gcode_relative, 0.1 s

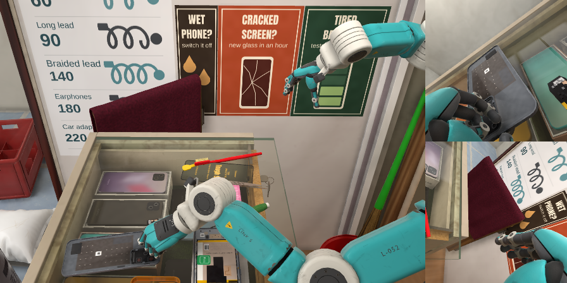R 409 15 1103, 0 0 -100, 100 0 0, 63, tips 10 -8 81, 14 69 82, 3 70 83, -8 70 80, -19 69 68. L 415 410 957, 26 -7 -96, -45 -89 -5, 5, tips 11 -20 72, 12 -42 73, 4 -29 48, -7 -27 43, -14 -26 38. Camera 14 676 1519, 58 -58 -58, -71 -71 0

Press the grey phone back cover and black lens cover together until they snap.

T2 G91 G1 X0.4 Y5.2 Z2.2 A-0.3 B0.4 C0.0 S5.0
